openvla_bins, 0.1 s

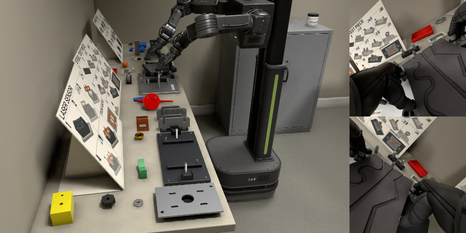R -118 -307 1876, 3 92 38, -95 15 -29, 54, tips 8 8 104, 14 74 105, 3 74 105, -10 75 102, -23 75 92. L -57 -239 1749, -6 82 56, 90 -20 39, 55, tips 8 -7 104, 14 -74 106, 3 -74 105, -10 -75 102, -23 -75 92. Base. Camera 644, 0 -88 -47

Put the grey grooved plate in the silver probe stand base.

129 128 127 128 130 129 177 128 128 128 128 128 128 128 128 128 128 128 128 128 128 128 127 129 127 128 128 128 176 128 128 128 128 128 128 128 128 128 128 128 128 128 128 128 128 128 128
